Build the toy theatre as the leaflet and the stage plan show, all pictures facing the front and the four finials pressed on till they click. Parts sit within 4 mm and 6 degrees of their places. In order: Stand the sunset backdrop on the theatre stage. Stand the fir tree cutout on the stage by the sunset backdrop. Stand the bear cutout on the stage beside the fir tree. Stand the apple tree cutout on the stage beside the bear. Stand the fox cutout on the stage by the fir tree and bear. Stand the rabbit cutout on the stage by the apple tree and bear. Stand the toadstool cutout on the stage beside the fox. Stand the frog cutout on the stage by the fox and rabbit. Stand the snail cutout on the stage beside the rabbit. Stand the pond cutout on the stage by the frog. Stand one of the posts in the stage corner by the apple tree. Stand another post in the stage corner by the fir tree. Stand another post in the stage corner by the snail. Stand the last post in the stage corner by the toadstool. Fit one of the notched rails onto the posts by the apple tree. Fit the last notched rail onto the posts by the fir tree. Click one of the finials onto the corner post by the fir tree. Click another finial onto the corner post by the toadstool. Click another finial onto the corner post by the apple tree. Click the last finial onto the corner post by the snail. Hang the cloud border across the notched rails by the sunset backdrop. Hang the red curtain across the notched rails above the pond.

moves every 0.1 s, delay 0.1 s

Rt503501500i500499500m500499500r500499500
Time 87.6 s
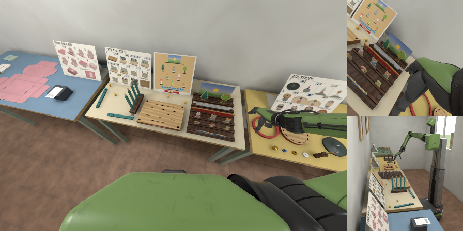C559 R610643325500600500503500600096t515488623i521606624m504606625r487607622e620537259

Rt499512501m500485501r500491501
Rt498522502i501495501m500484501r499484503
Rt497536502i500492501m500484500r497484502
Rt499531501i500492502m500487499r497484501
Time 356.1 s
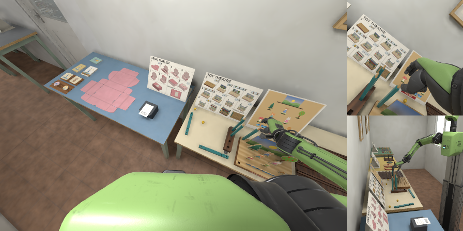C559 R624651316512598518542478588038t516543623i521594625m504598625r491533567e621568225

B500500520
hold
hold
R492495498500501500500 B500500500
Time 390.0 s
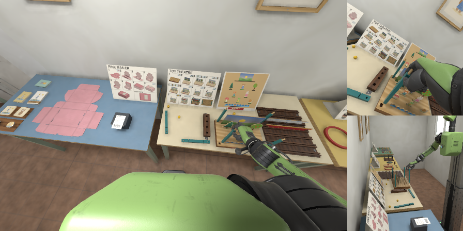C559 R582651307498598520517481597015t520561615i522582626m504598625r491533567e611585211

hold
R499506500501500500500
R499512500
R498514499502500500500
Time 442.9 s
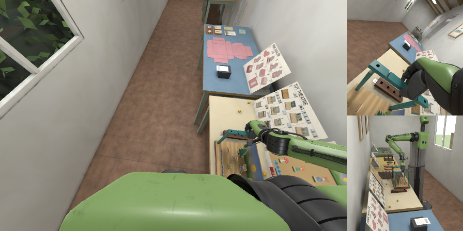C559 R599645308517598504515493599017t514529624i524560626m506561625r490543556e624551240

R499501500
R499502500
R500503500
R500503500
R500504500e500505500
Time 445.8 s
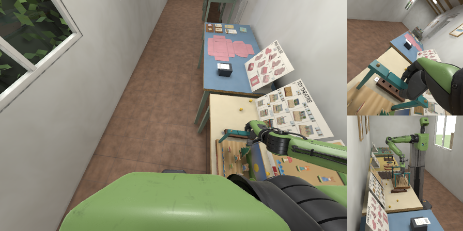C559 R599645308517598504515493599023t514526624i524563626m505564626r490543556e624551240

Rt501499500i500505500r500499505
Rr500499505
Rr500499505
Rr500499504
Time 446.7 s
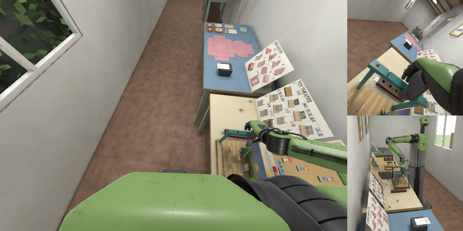C559 R599645308517598504515493599032t515524625i524571626m507570626r490540566e624551240

R500483500e500485499
R499476500e500477501
R500473499e500475501
R500476499e500477499
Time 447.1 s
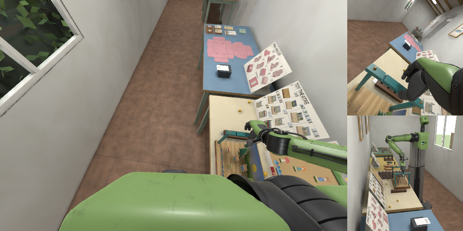C559 R599645309517598505515493599032t515524625i524571626m507570626r490540566e624551240

R500482499500500500500e500483498
R501491500e500492498
hold
hold
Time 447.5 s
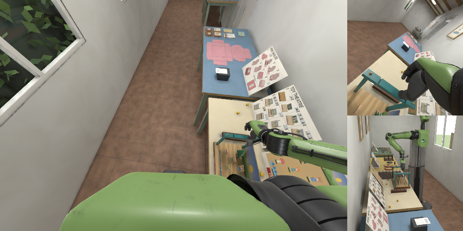C559 R599645308517598505515493599032t515524625i524571626m507570626r490540566e624551239

hold
hold
hold
B500500490
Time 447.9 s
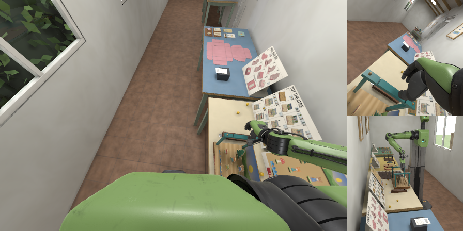C559 R599645308517598505515493599032t515524625i524571626m507570626r490540566e624551239

B500500473
R500500499 B500500456
B500500449
B500500453
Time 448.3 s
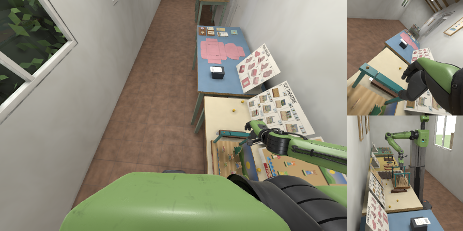C559 R599645308517598504515493599032t515524625i524571626m507570626r490540566e624551239

B500500469
hold
hold
hold
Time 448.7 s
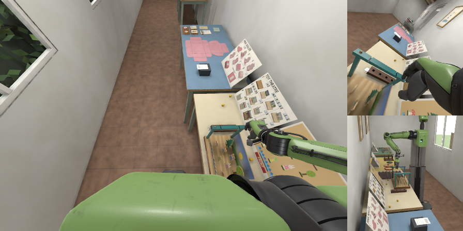C559 R599645309517598505515493599032t515524625i524571626m507570626r490540566e624551240

hold
hold
R500499499
hold
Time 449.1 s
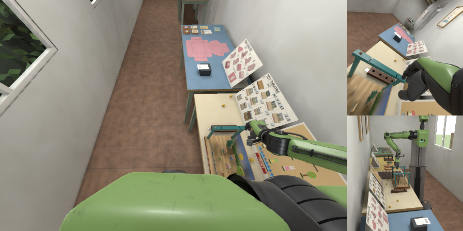C559 R599645308517598505515493599032t515524625i524571626m507570626r490540566e624551239

hold
hold
hold
R505511494499499502500t500498500i500501500m500502500
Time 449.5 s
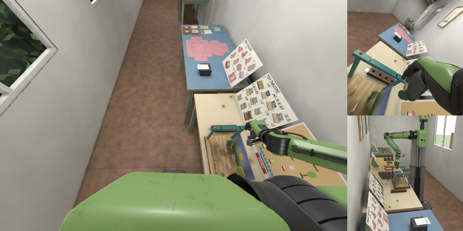C559 R599645308517598504515493599032t515524625i524571626m507570626r490540566e624551239

R511523488497498504500
R517534480497497505500
R521540475497496506500
R522542470498496507500
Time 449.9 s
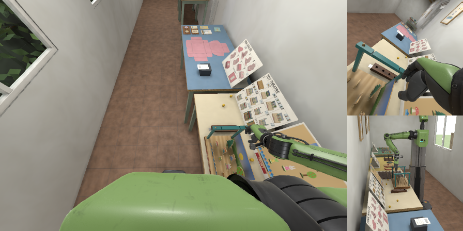C559 R603653304513599502513497599035t515522625i524571626m507572626r490540566e624557232

R521540467499496507500
R520538465500496507500
R519537463502496506500
R518535461503497505500
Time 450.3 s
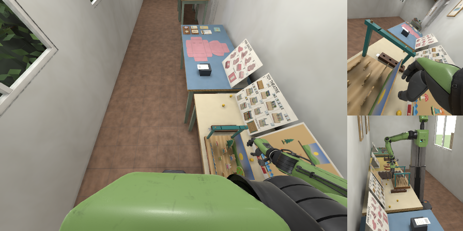C559 R612670291502600501507499600035t515522625i524571626m507572626r490540566e619568218

R518533459504497504500
R517531456504497503500
R515530455505497501500
R512529453505498500500
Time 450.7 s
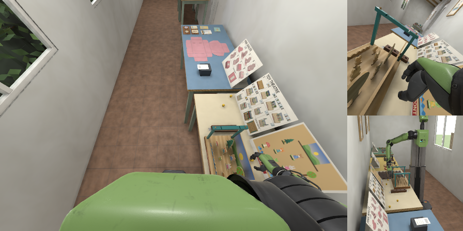C559 R619684273496600506502494600035t515522625i524571626m507572626r490540566e611580205

R511527452506498499500
R509523456505498498500
R506519462504499498500
R504513473503500498500
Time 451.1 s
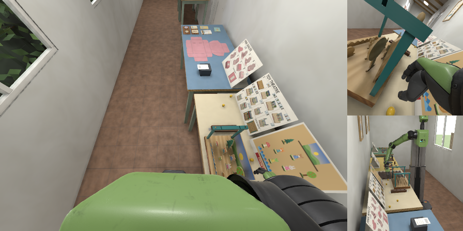C559 R624695254497599514499486599035t515522625i524571626m507572626r490540566e601590198

R502508482501500498500
R502504490
R501502493500500499500
R500501496
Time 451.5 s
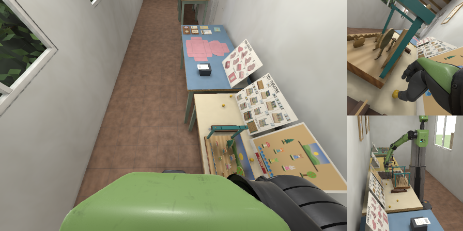C559 R625699246499599517498483599035t515522625i524571626m507572626r490540566e597594196

R500501497
hold
hold
hold
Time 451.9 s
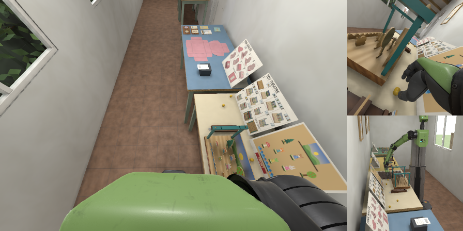C559 R625700244500599517498483599035t515522625i524571626m507572626r490540566e597595196

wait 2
R500501500
hold
R499502500e500503500
R500503500e501503500
R500504500e501504500
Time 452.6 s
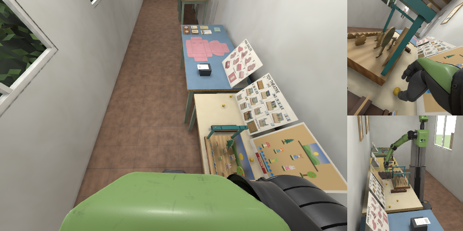C559 R625700244500599517498483599035t515522625i524571626m507572626r490540566e597595196

R500503500e500504500
R500504500e500504500
R500504500e500505500
R500505501e500505500
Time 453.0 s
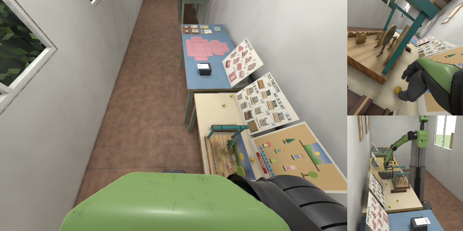C559 R625700244500599517498483599035t515522625i524571626m507572626r490540566e597595196

R500505501e500505500
R500505500e500505500
R500505500e500505500
R499505500e500505500
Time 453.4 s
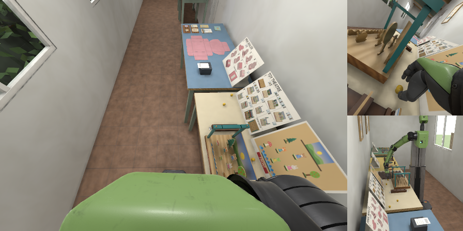C559 R625700244500599517498483599035t515522625i524571626m507572626r490540566e597595196

R499505500e500506500
R500505500e500505500
R500505500e500505500
R500504500e500505500
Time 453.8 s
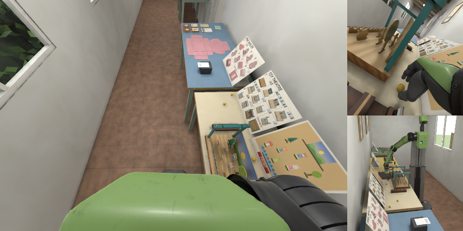C559 R625700244500599517498483599035t515522625i524571626m507572626r490540566e597595196

R500504500e500505500
R500504500e500505500
R499504500e500504500
R500503500e500504500
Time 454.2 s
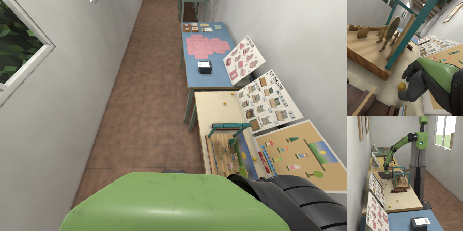C559 R625700244500599517498483599035t515522625i524571626m507572626r490540566e597595196

R500503500e500503500
R500502500
hold
R499501500
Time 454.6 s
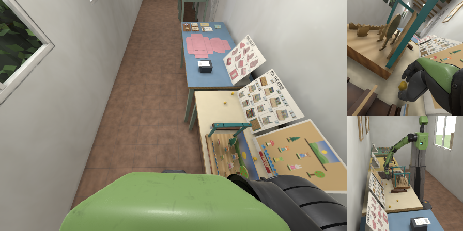C559 R625700244500599517498483599035t515522625i524571626m507572626r490540566e597595196

hold
hold
hold
Rt500506500i500493500m500494500
hold
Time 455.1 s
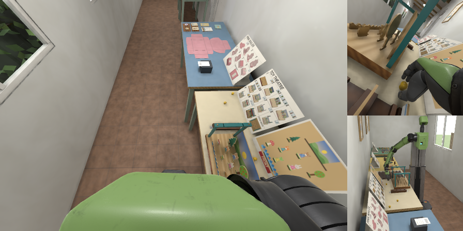C559 R625700244500599517498483599035t515522625i524571626m507572626r490540566e596595196

Rt500506500i500492500m500494500
Rt500505500i500492500m500494500
Rt500505500i500492500m500494500
Ri500492499m500494499
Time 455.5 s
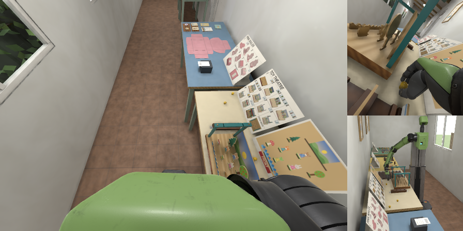C559 R625700244500599517498483599019t515529625i524561626m507564626r490540566e596595196

Rt501504499i499496499m500497499
Rt502515495i498492497m499494497r500500498
Rt503526490i497489495m499489495r500500497
Rt503530488i497486494m499487494
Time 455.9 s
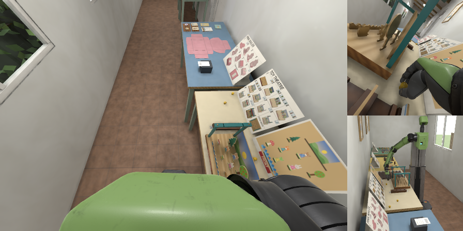C559 R625700244500599517498483599015t515530624i524558626m506562625r490540565e597595196

R500500500i497485494m499486494r500500497
R500498500r500500497
R500493500m500485493e501493500
R500485500m500485493r500501497e500486500
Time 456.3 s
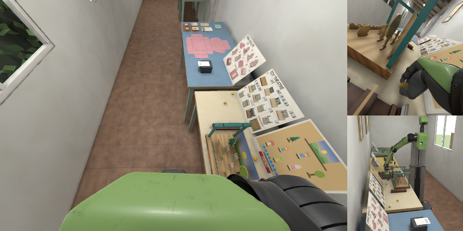C559 R625700244500599517498483599013t515532624i525557625m505562626r490540561e597595196

R500480500e500480500
R499480500e500481500
R499487500r500501497e500488500
hold
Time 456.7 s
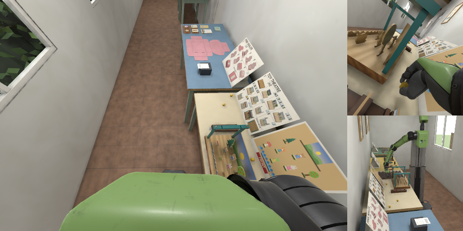C559 R625700244500599517498483599013t515532624i525557625m505562626r490541559e597596196

hold
hold
hold
hold
R498494511499499500500
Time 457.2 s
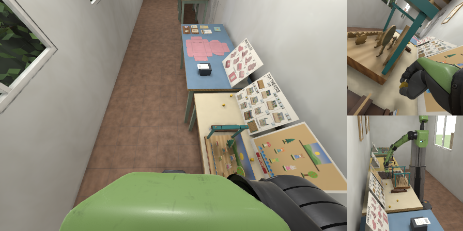C559 R625700244500599517498483599013t515532624i525557625m505562626r490542556e597595196

R496488524498498501500
R493482536496497501500
R491477543494497500500
R488475547493498498500
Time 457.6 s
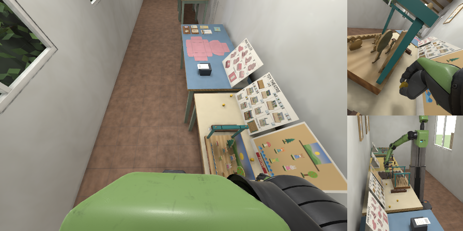C559 R624696253499599514496486599013t515532624i525557625m505562626r490542556e601590197

R487475546494500497500
R489480544496503496500
R493484543498507494500
R496486543500511493500
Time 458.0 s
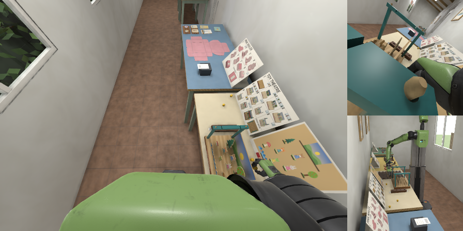C559 R619686271503600505496495600013t515532624i525557625m505562626r490542556e610581204

R497485541501513494500
R496484539502514494500
R496482538503515494500
R497480536503516495500
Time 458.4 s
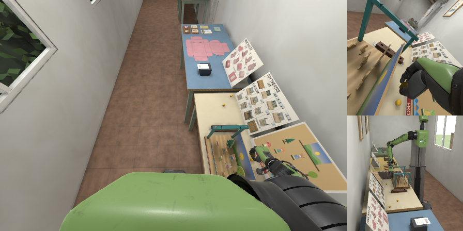C559 R618679288513599505513494599013t515532624i525557625m505562626r490542556e610584208

R497478533503516496500
R496475531503516497500
R495473530503517498500
R495470528504518498500
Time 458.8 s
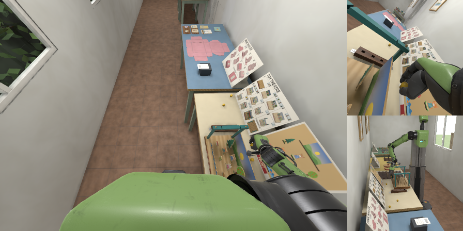C559 R617670302519598505534488593013t515532624i525557625m505562626r490542556e608591212

R494468526504518499500
R493467525504519500500
R491467523504519502500
R489466521505518503500
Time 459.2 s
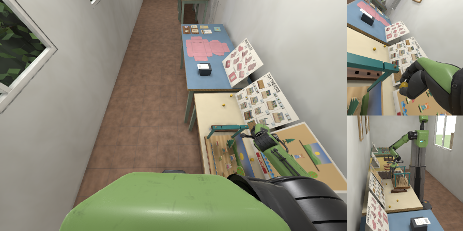C559 R614658313521598505558483580013t515532624i525557625m505562626r490542556e604599219

R488467519505517504500
R488469516504516505500
R489473512503514505500
R491480508503510504500
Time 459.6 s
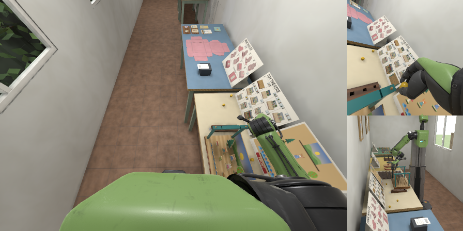C559 R609644321517598507577483562013t515532624i525557625m505562626r490542556e599607230

R494486505502506503500
R497492503501503501500
R498494502500502501500
Rt502527489r500501499
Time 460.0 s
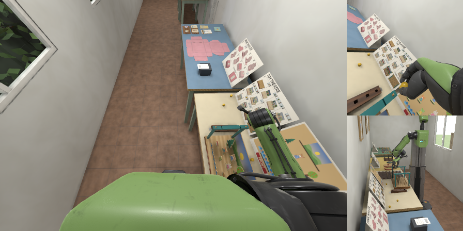C559 R606638324514599508583484553013t515532624i525557625m505562626r490542556e596610236

R499498501500501500500
hold
hold
hold
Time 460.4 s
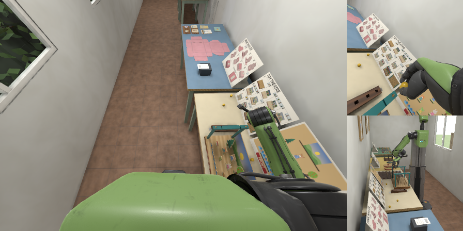C559 R606637324513599508584485552013t514532624i525557625m505562626r490543555e596610237

R500502500
R500509500e500509500
R500518500e500518500
R499524500e500524500
R499524500e500524500
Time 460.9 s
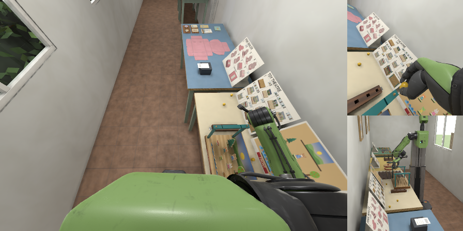C559 R606637324513599508584485552013t514532624i525557625m505562626r490543555e596610237

R499521500e500523501
R499513500e500515501
hold
R500500500
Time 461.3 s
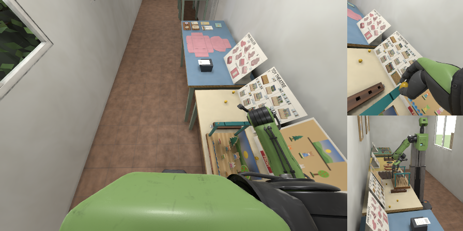C559 R605637324513599508584485552013t514532624i525557625m505562626r490543555e596610237

Ri496486494m500484492
hold
hold
hold
R500501500
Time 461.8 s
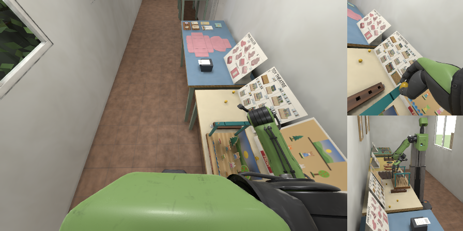C559 R606637324513599508584484552013t514532624i524557625m505562625r490543555e596610237

R500502500
R499503500e500503500
R499504500e500505501
R499504500e500505501
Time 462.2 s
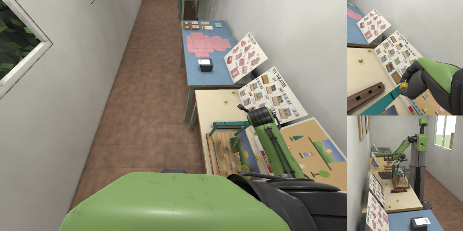C559 R606637324513599508584485552013t514532624i524557625m505562625r490543555e596610237

R500504501e500504500
R500504500e500504500
R500504500e500504500
R500503500
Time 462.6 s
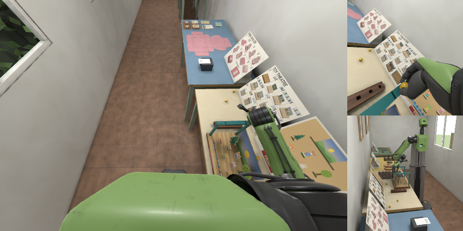C559 R606637324513599508584484552013t514532624i524557625m505562625r490543555e596610237

R500503500
hold
hold
hold
Rt502519494i498490497m500488495
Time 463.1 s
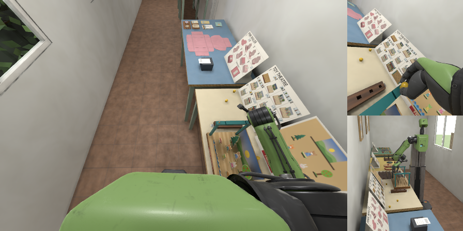C559 R606637324513599508584485552013t514532624i524557625m505562625r490543555e596610237

Rt501506499i499497499m500496499
Rt500499500i500501500m500501500
Rt500498500i500502500m500502500
Rt500497500i500503500m500503500
Rt500496500i500505500m500504500r500500501
Rt501492500i500511500m500508500r500498505
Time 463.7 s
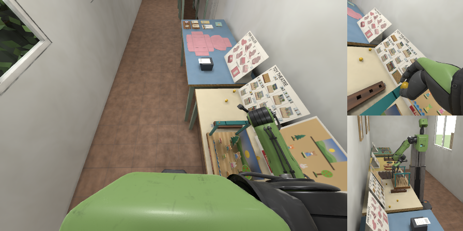C559 R606637324513599508584485552019t514529624i524560626m505565626r490543555e596610237

Rt501492500m501505500r500498507
Rt502492500m501502499r500498508
hold
Rr500499504
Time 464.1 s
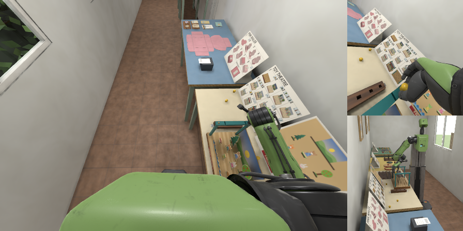C559 R606637324513599508584485552033t515522624i524570626m506570625r490541563e596610237

Rr500500502
Rt501497501
hold
Rt501498501
R500500500
R500495500e501496500
R500487500t500498501e501488500
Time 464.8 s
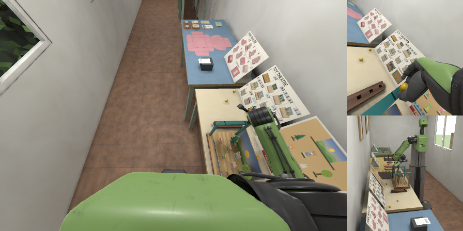C559 R605637324513599508584485552034t516522624i524570626m506570625r490540566e596610237

R501481500t499502500e501481499
R501482499t499504500e500480499
R500489499e500487499
hold
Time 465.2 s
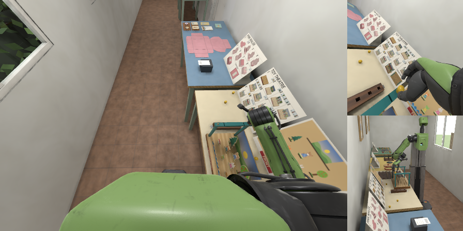C559 R606637324513599508584484552034t515521625i524570626m506570625r490540566e596610237

hold
hold
hold
hold
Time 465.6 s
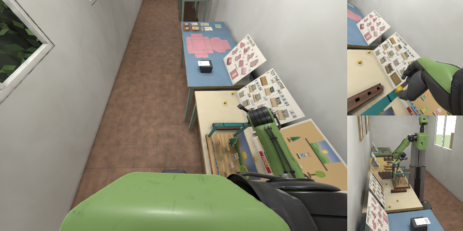C559 R606637324513599508584485552032t515523625i524570626m506570625r490540566e596610237

R501500496499496498500t500499500i500501500m500502501
R504501492498492495500
R508503489497488492500m500501500
R511505488497486491500
